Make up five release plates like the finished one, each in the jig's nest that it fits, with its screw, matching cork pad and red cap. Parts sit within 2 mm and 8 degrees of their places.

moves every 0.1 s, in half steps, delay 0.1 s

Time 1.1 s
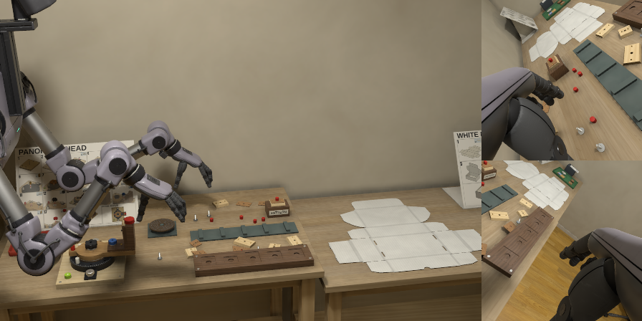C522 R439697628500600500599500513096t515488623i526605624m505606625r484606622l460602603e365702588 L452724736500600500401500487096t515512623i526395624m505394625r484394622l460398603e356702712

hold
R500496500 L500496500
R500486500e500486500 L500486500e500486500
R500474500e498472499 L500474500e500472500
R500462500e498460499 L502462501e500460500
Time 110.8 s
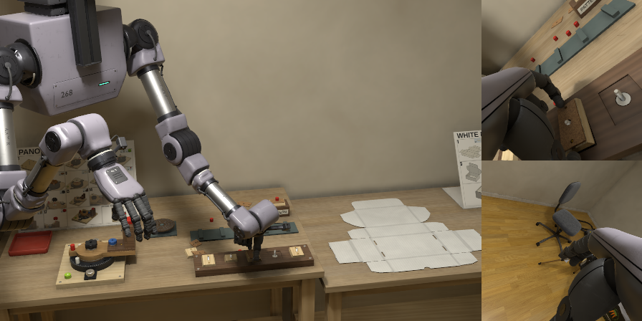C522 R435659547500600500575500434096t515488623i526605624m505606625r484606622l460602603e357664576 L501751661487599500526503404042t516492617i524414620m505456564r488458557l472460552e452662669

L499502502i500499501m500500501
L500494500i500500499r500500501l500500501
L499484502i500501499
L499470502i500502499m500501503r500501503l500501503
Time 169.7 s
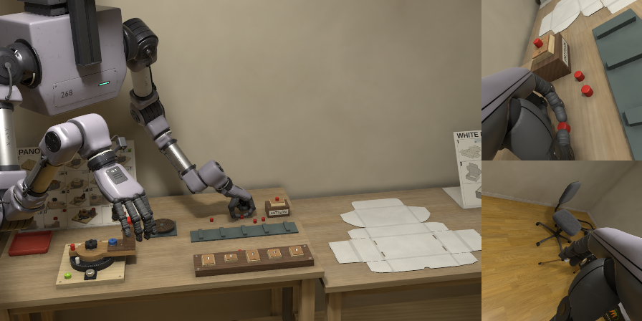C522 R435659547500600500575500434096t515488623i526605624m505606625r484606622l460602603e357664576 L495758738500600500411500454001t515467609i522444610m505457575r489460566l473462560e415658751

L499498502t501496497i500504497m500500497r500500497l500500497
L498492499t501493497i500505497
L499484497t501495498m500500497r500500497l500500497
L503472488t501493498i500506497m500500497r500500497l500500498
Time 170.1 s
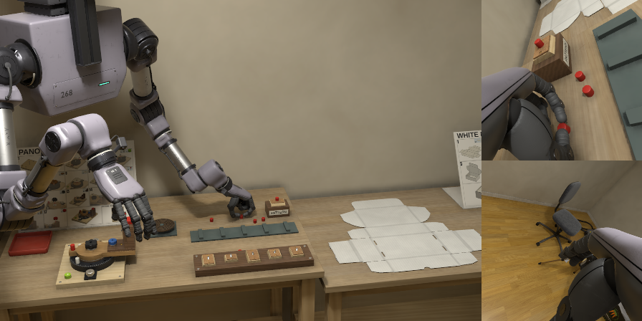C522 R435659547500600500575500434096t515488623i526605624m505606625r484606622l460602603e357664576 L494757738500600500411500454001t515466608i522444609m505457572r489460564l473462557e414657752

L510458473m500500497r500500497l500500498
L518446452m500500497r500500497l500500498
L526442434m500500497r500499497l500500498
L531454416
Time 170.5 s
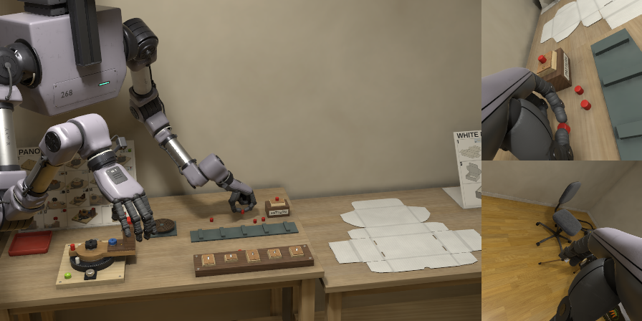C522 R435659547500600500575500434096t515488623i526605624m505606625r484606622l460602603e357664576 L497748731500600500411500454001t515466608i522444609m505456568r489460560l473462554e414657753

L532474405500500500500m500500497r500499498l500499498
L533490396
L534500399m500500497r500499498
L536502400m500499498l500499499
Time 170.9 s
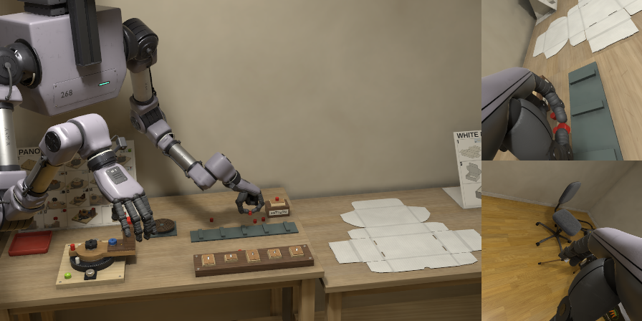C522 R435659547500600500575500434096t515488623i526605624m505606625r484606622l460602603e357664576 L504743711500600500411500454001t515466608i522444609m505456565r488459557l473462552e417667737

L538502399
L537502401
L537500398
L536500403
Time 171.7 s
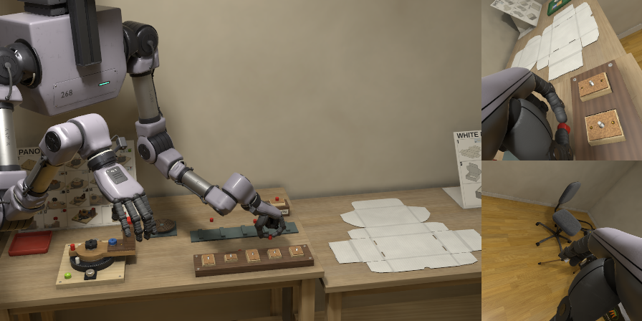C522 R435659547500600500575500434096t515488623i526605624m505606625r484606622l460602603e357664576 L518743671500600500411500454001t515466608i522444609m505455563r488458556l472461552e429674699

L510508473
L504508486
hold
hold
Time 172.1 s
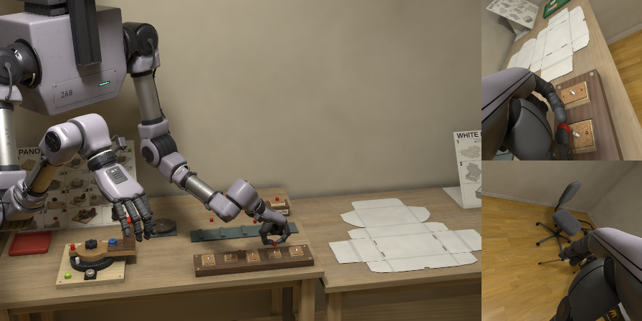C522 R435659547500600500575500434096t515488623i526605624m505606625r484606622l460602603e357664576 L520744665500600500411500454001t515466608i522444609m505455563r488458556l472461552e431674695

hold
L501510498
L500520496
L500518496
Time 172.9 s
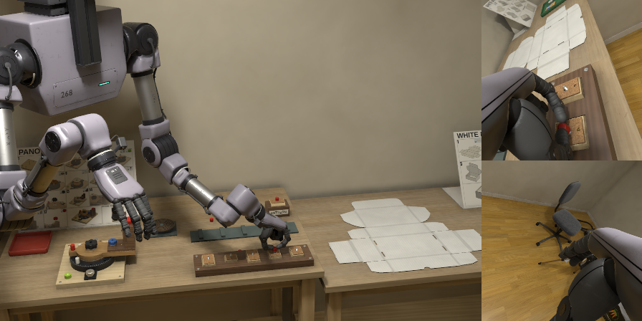C522 R435659547500600500575500434096t515488623i526605624m505606625r484606622l460602603e357664576 L520748665500600500411500454001t515466608i522444609m505455563r488458556l472461552e432674694

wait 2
L502502501
L502506501
L500508500
L498510499
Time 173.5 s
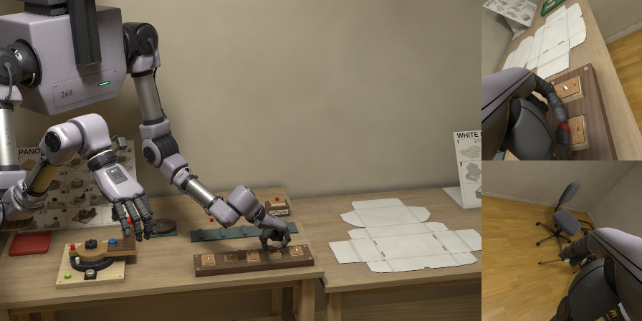C522 R435659547500600500575500434096t515488623i526605624m505606625r484606622l460602603e357664576 L520749665500600500411500454001t515466608i522444609m505455563r488458556l472461552e433673693

hold
hold
L497502501i499507496r500499500l500499499
L497498501
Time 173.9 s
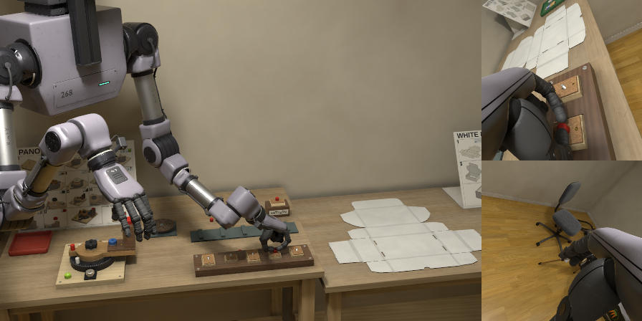C522 R435659547500600500575500434096t515488623i526605624m505606625r484606622l460602603e357664576 L521750665500600500411500454001t515466608i522444609m505455563r488458556l472461551e433673693

L498496499
hold
hold
hold
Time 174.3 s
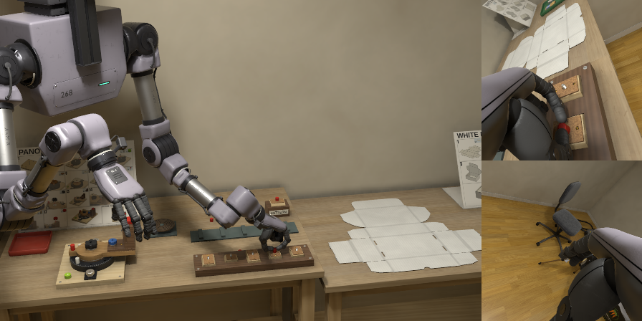C522 R435659547500600500575500434096t515488623i526605624m505606625r484606622l460602603e357664576 L520749665500600500411500454001t515466608i522444609m505455563r488457556l472460551e433673693

L500498500
L500496500
hold
hold
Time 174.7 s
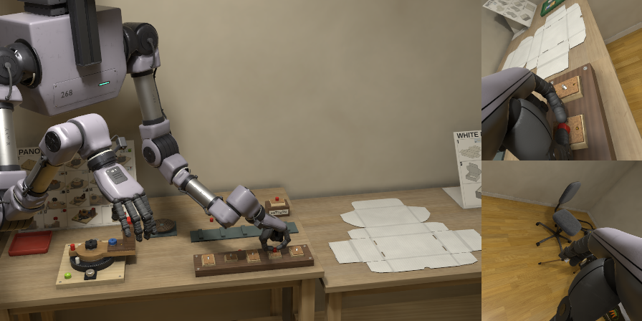C522 R435659547500600500575500434096t515488623i526605624m505606625r484606622l460602603e357664576 L520749665500600500411500454001t515466608i522444609m505455563r488457556l472460551e432674693

hold
L500504500
L501506498t502496499i500506497
L503504499t501498500i500502499
Lt500501500i500499500
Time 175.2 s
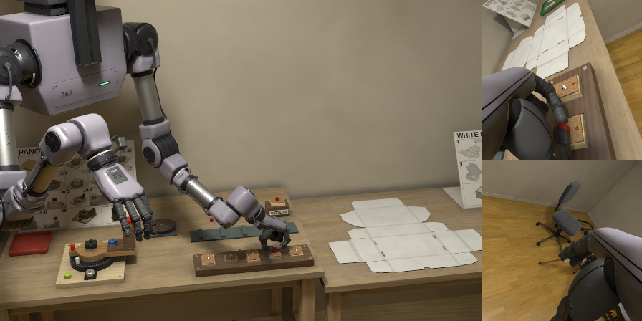C522 R435659547500600500575500434096t515488623i526605624m505606625r484606622l460602603e357664576 L520750665500600500411500454001t515466608i522445610m505455563r488457556l472460551e433673693

L499502502
Li500498500
Lt500502500
Lt500504500i501497500
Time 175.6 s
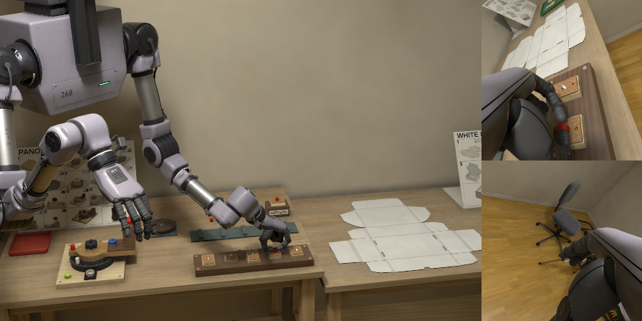C522 R435659547500600500575500434096t515488623i526605624m505606625r484606622l460602603e357664576 L520750665500600500411500454003t515467608i522443610m505455563r488457556l472460551e433673693

Lt500504500i501494500m500501503r500501503l500501502
Lt500502500m500500506r500501505l500501504
Li500497500m500500506r500501505l500501504
L500498500m500500506r500501505l500501505
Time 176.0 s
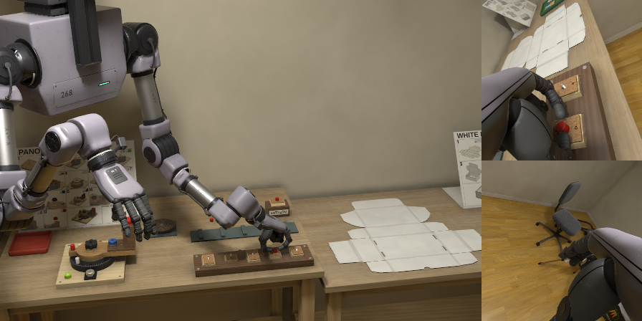C522 R435659547500600500575500434096t515488623i526605624m505606625r484606622l460602603e357664576 L520750665500600500411500454009t515471608i522437610m505456567r488458560l473461553e433673693

L500490500m500501505r500501505l500501504
L498480499t500501500i500499500r500501504l500501504
L501478498m500500502
L501484503500498500500
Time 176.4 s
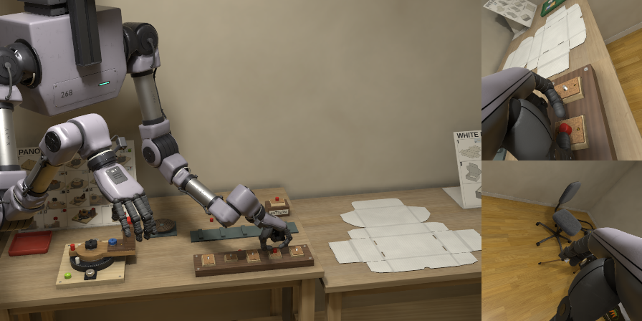C522 R435659547500600500575500434096t515488623i526605624m505606625r484606622l460602603e357664576 L520747665500600500411500454009t515471608i522436610m505457573r489460565l473462559e432674694

L498492515500492500500
L494498529500486500500
L489500552500480500500
L488500570500476500500
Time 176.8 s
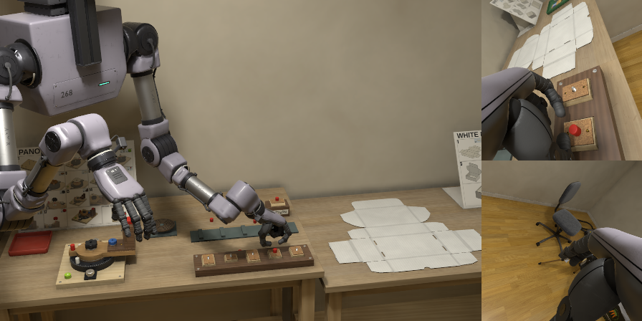C522 R435659547500600500575500434096t515488623i526605624m505606625r484606622l460602603e357664576 L519745669500600500415500448010t515471608i522436610m505456574r489460566l473462559e431674698

L484500591500474500500
L481500603500472500500
L477502610500472500500
L476502607502474501500
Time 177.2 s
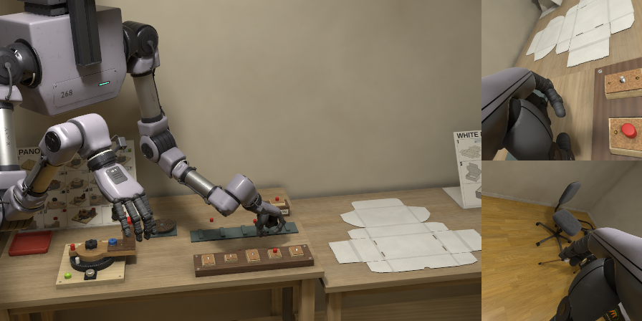C522 R435659547500600500575500434096t515488623i526605624m505606625r484606622l460602603e357664576 L516746689500600499427500432010t515471608i522436610m505456574r489460566l473462559e428674712

L477500603502474501500
L477500606500474500500
L476504605500474500500
L476510600502474501500
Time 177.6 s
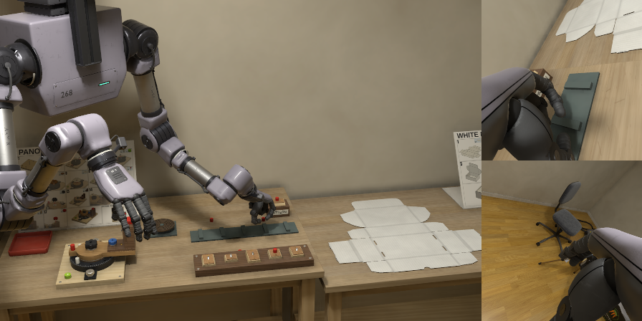C522 R435659547500600500575500434096t515488623i526605624m505606625r484606622l460602603e357664576 L511746711500600499441500419010t515471608i522436610m505456574r489460566l473462559e426670728

L481520585502474501500
L484526568500476500500
L489524545500480500500
L491518530502484501500
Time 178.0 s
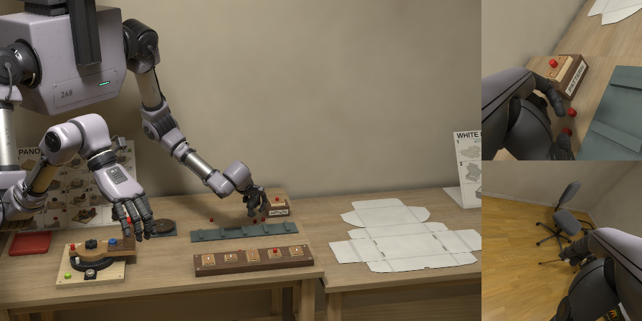C522 R435659547500600500575500434096t515488623i526605624m505606625r484606622l460602603e357664576 L507750728500600499457500410010t515471608i522436610m505456574r489460566l473462559e428667735

L497508512
hold
L500500500500500500500
hold
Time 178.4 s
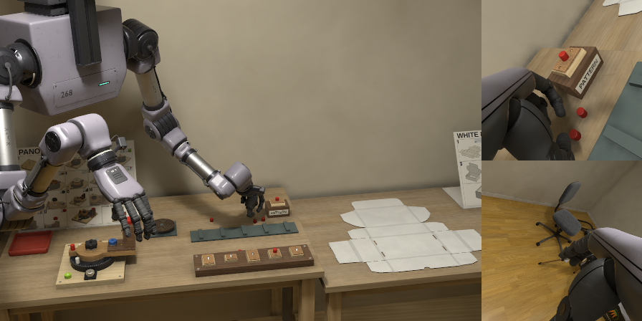C522 R435659547500600500575500434096t515488623i526605624m505606625r484606622l460602603e357664576 L506752731500600500462500408010t515471608i522436610m505456574r489460566l473462559e428667735

L500502500
L500514500
L499524497
L499526497
L500524500t501498500i500502500
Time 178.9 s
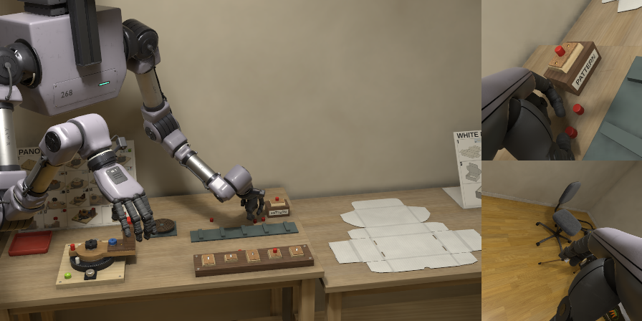C522 R435659547500600500575500434096t515488623i526605624m505606625r484606622l460602603e357664576 L506756730500600500462500408010t515471608i522436610m505456574r489460566l473462559e429668732

L499518502t500495500i499505500
L500510500t500495500
L501504498i500505500
Lt500498500i499505500
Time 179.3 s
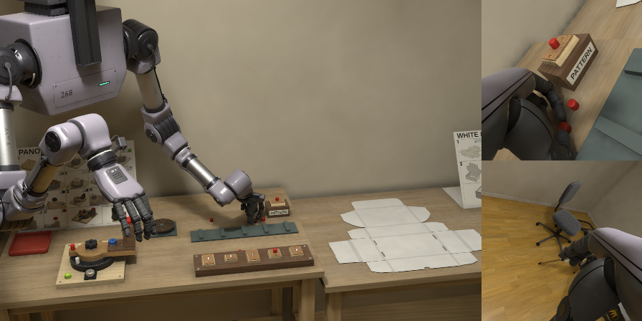C522 R435659547500600500575500434096t515488623i526605624m505606625r484606622l460602603e357664576 L506758731500600500462500408003t515467608i522441610m505456574r489460566l473462559e430669731

L500500500t500498500i499505500
Lt500502500i500501499
Lt501499499i500502498m500500499r500500499l500500499
Lt501497498i500503497m500500497r500500497l500500497
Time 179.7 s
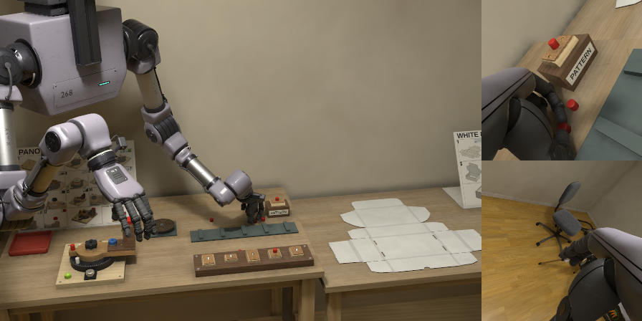C522 R435659547500600500575500434096t515488623i526605624m505606625r484606622l460602603e357664576 L506758731500600500462500408002t515467608i522444609m505456574r489460566l473462559e430669731

L500494500t501495498i500504498
L501484498m500500497r500500497l500500498
L505468491500504500500m500500497r500500497l500499498
L511456478500510500500i500505498m500500497
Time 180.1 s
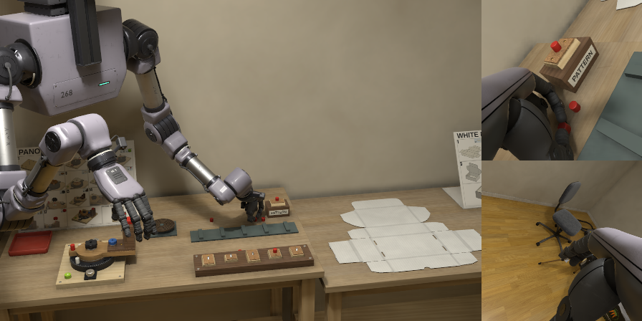C522 R435659547500600500575500434096t515488623i526605624m505606625r484606622l460602603e357664576 L506755730500600500461500408001t515466608i522444609m505456570r489460562l473462556e429668733

L520448460500514500500t501495499m500500497r500499497l500500498
L530446443500516500500t501494498i499506497m500500497l500499498
L538456427500518500500t501493497i499507496m500500497r500499498l500499498
L540472416500518500500m500500497r500499498l500499498
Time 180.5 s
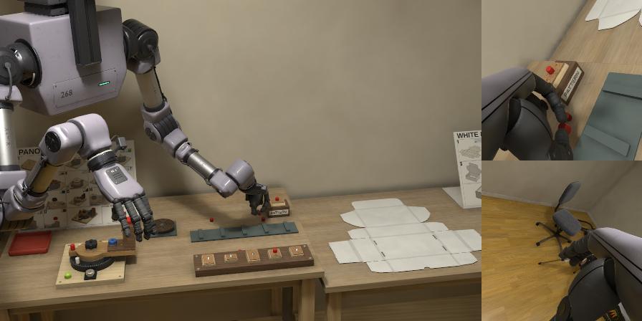C522 R435659547500600500575500434096t515488623i526605624m505606625r484606622l460602603e357664576 L512744719500600500450500413001t515466608i522444610m505456566r488459559l472461553e430669730

L542488413500516500500
L546496413500516500500t502494498i499506497m500499498r500499498l500499498
L547498412500518500500t502496499i500504498m500499499
L542500413500518500500t502497499m500500501r500500501l500500501
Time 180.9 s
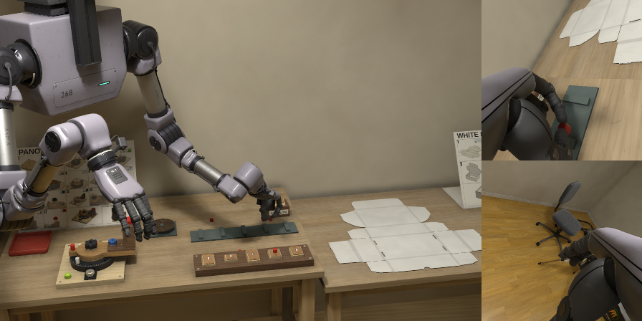C522 R435659547500600500575500434096t515488623i526605624m505606625r484606622l460602603e357664576 L522742700500600500440500420001t515466608i522444610m505455563r488457556l472460551e436672715

L541502415498518499500m500500502r500501502l500501502
L542502413498518499500m500500503r500501502
L544500412500518500500m500500502l500501501
L542498416500516500500t501496498
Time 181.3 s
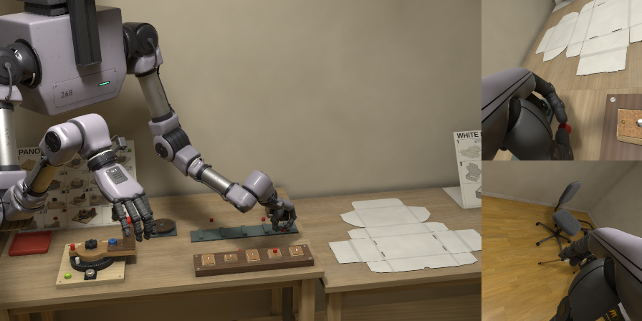C522 R435659547500600500575500434096t515488623i526605624m505606625r484606622l460602603e357664576 L530743682500600500430500429001t515466608i522444610m505456566r488458558l472461553e443672699

L537498429498516499500
L530500443498516499500
L519508462500514500500t501495498i500505497m500500499l500499499
L509512477500510500500m500500498r500499499
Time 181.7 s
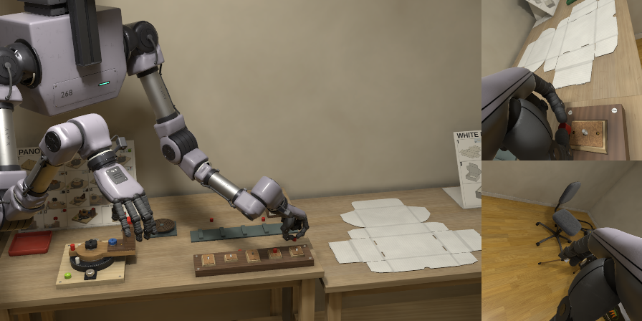C522 R435659547500600500575500434096t515488623i526605624m505606625r484606622l460602603e357664576 L537743669499600500422500437001t515466608i522444610m505456566r488458558l473461553e449669689

L504510490l500499499
Lr500499498l500500499
hold
hold
L502512501
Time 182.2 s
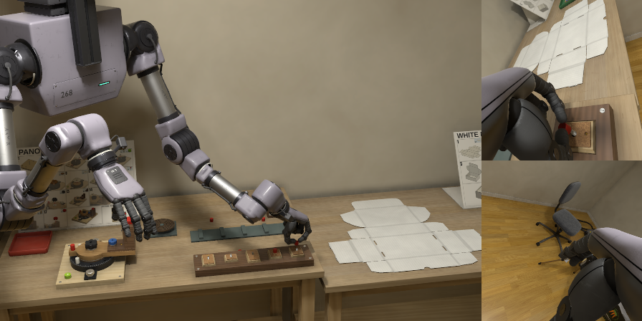C522 R435659547500600500575500434096t515488623i526605624m505606625r484606622l460602603e357664576 L537744668500600500421500439001t515466608i522444610m505456564r488457556l472460552e449669688

L503520499
L503518499
L501510498
L499506502
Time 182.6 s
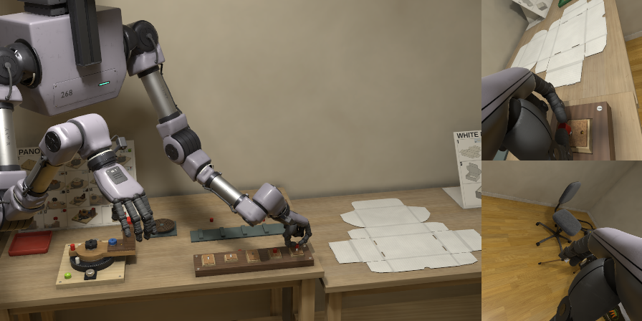C522 R435659547500600500575500434096t515488623i526605624m505606625r484606622l460602603e357664576 L538748668500600500421500439001t515466608i522444610m505456564r488457556l472460552e451668686

L500504500
hold
hold
L500500500
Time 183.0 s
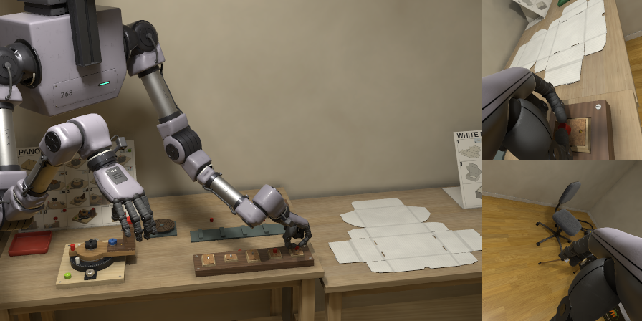C522 R435659547500600500575500434096t515488623i526605624m505606625r484606622l460602603e357664576 L538748668500600500421500439001t515466608i522444610m505456564r488457556l472460552e451668686

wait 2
L500502500
L500506500
L500508500
L500508500
hold
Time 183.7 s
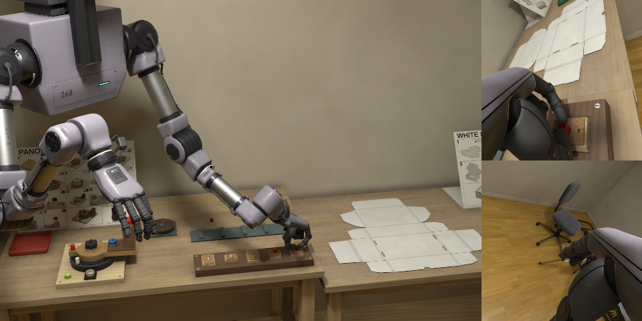C522 R435659547500600500575500434096t515488623i526605624m505606625r484606622l460602603e357664576 L538749668500600500421500439001t515466608i522444610m505456564r488457556l472460552e452667686

Lt502494498i500506497m500499499
L497500501
L497496501t502493497i499507496l500499499
Lt502494498i500506497m500500499
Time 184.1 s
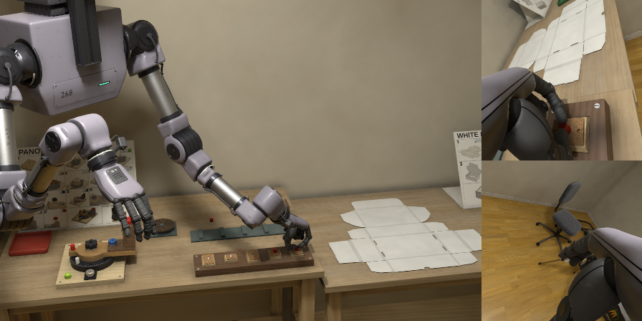C522 R435659547500600500575500434096t515488623i526605624m505606625r484606622l460602603e357664576 L538750668500600500421500439001t515466608i522444610m505455563r488457556l472460552e451668686

L500496500t502496499i500504498
Lt502497499m500501501r500501501l500501501
Lm500501503r500501502l500501502
Ll500501502
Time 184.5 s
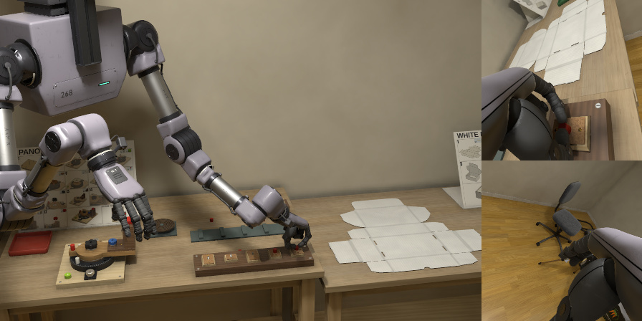C522 R435659547500600500575500434096t515488623i526605624m505606625r484606622l460602603e357664576 L538749668500600500421500439001t515466608i522444610m505456564r488458557l472460551e451668686

Lm500500502r500500502l500501502
hold
L501502498
L501504498t501498499i500503498
Lt500499500i500501500
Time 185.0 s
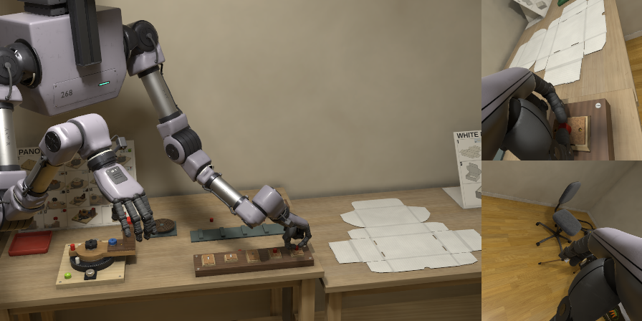C522 R435659547500600500575500434096t515488623i526605624m505606625r484606622l460602603e357664576 L538749668500600500421500439001t516466608i522444610m505456566r488458559l473461554e451668686

Lt500501500i500499500
hold
Lt500501500i500499500
Lt500502500i500498500
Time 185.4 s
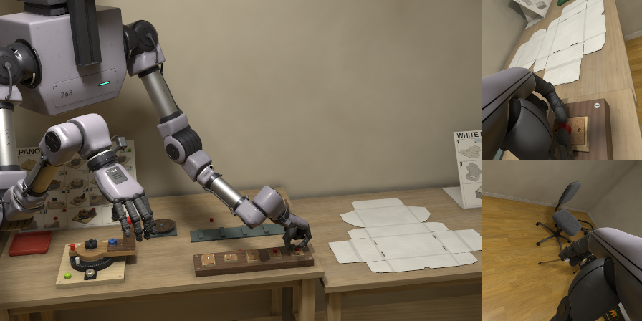C522 R435659547500600500575500434096t515488623i526605624m505606625r484606622l460602603e357664576 L538749668500600500421500439002t516467609i522443610m505456566r488458559l473461554e451668686

Lt500504500i500496500
Lt500505500i501494500m500500502r500501502l500500501
Lt500502500m500501505r500502504l500501503
Lm500500506r500501505l500501504
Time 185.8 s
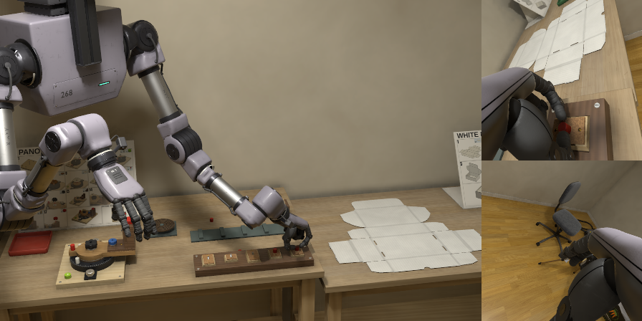C522 R435659547500600500575500434096t515488623i526605624m505606625r484606622l460602603e357664576 L538749668500600500421500439009t516471608i522438610m505456567r488459560l473461554e451668686

Li500499499m500500505r500501504l500501504
L502492501m500500503
L502482501i500499500r500500502
L502480501t500501500i500499500m500500501r500500501l500500501
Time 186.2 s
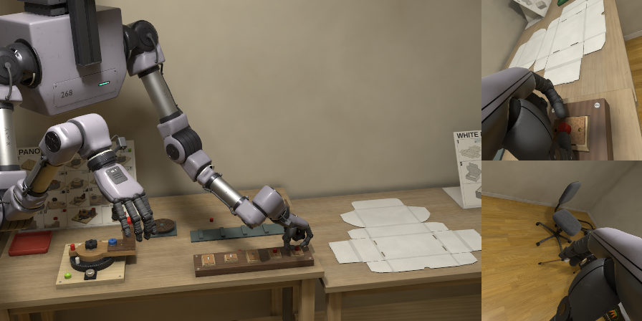C522 R435659547500600500575500434096t515488623i526605624m505606625r484606622l460602603e357664576 L538748668500600500421500439009t516471608i522437609m505456573r489460565l473462559e451668686

L499484502
L495492511500490500500
L492498525500476500500
L484500542500466500500
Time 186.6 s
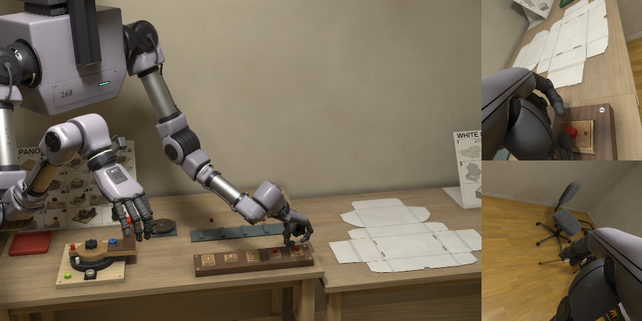C522 R435659547500600500575500434096t515488623i526605624m505606625r484606622l460602603e357664576 L537746669500600500424500435010t515471608i522436609m505456574r489460566l473462559e450668688

L476500558500462500500
L470500576500460500500
L467500585502460501500
L467500592502460501500
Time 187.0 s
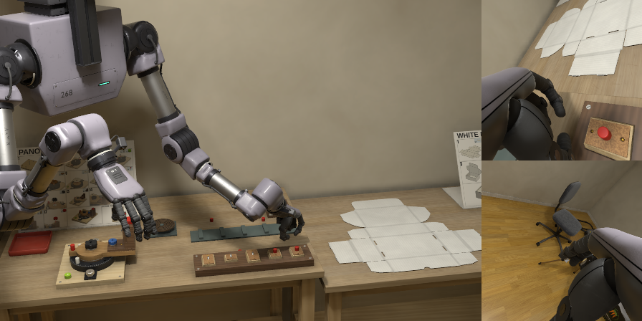C522 R435659547500600500575500434096t515488623i526605624m505606625r484606622l460602603e357664576 L532746683500600499446500416010t516471608i522436609m505456574r489460566l473462559e448670696

L467498592500460500500
L468496595500460500500
L468496591502460501500
L466500590502460501500
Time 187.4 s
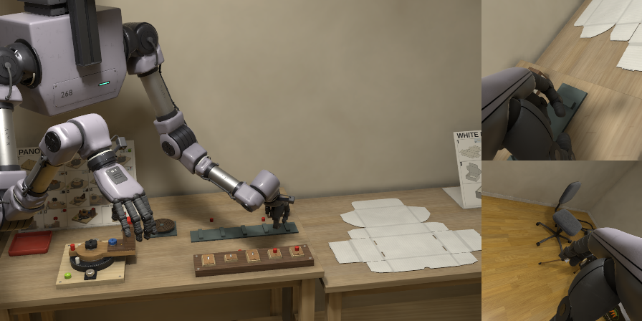C522 R435659547500600500575500434096t515488623i526605624m505606625r484606622l460602603e357664576 L525745702501600500472500404010t516471608i522436609m505456574r489460566l473462559e445671709

L463502590501460503500
L463502590499460502500
L468502586500460500500
L474506573502460501500
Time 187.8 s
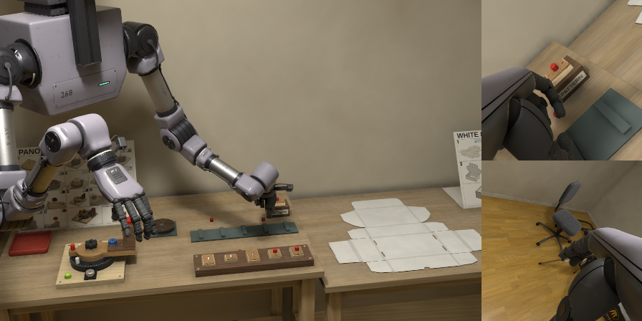C522 R435659547500600500575500434096t515488623i526605624m505606625r484606622l460602603e357664576 L517745721501600500502500400010t516471608i522436609m505456574r489460566l473462559e445668722

L480510556502462501500
L487514537500470500500
L490514524499478502500
L495508511499486502500
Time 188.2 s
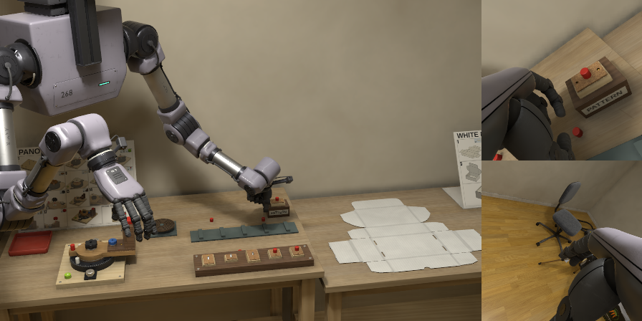C522 R435659547500600500575500434096t515488623i526605624m505606625r484606622l460602603e357664576 L513748732501600500526500404010t516471608i522436609m505456574r489460566l473462559e447666726

hold
hold
L500512500
L500524500
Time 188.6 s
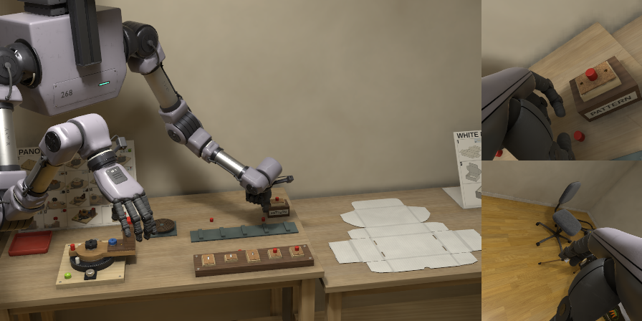C522 R435659547500600500575500434096t515488623i526605624m505606625r484606622l460602603e357664576 L513749733500600500531500405010t516471608i522436609m505456574r489460566l473462559e448666725

L500532500
L500532500
L502530501
L500524500t500498500i500502500
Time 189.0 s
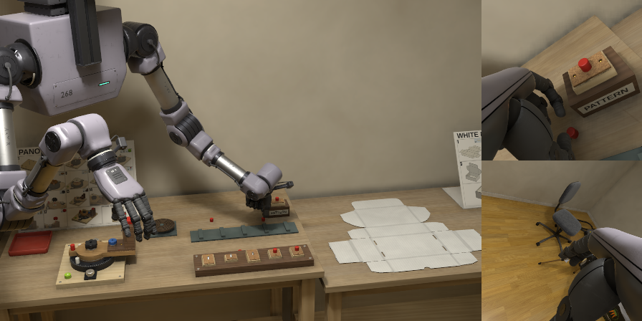C522 R435659547500600500575500434096t515488623i526605624m505606625r484606622l460602603e357664576 L513755733500600500530500405010t516471608i522436609m505456574r489460566l473462559e451667720

L500518500t500494500i500505500
L500512500t500495500
Li500505500
Lt500498500i500505500
